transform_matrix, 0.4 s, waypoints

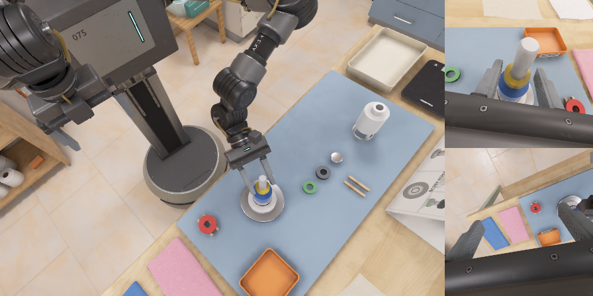R 441 -124 430, 0 0 -100, 0 100 0, 110. L 653 107 163, 83 -15 -54, -18 -98 0, 48. Base. Camera 831 -43 840, -44 17 -88, 57 81 -12
right matrix: -1.000 0.000 -0.001 0.441 0.000 1.000 0.000 -0.124 0.001 0.000 -1.000 0.430; gripper: 0.110
left matrix: 0.530 -0.176 0.829 0.653 -0.097 -0.984 -0.147 0.107 0.842 -0.002 -0.539 0.163; gripper: 0.048
base: 0.000 0.000 0.000

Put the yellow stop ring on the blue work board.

right matrix: -1.000 0.000 0.000 0.441 0.000 1.000 0.000 -0.124 0.000 0.000 -1.000 0.430
left matrix: 0.530 -0.176 0.829 0.654 -0.096 -0.984 -0.148 0.107 0.842 -0.001 -0.539 0.163; gripper: 0.040
